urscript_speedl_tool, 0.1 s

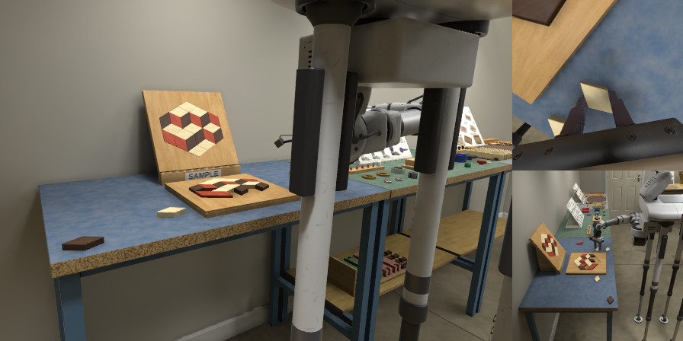R 160 277 1064, 0 100 0, 1 0 100, 37. Base. Camera 300, 1 21 98, 100 -2 0

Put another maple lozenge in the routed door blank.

speedl(in_tool([0.000, 0.001, -0.070, 0.00, 0.00, 0.05]), a=5)
rq_move(191)
set_base([0.000, 0.000, 0.00])
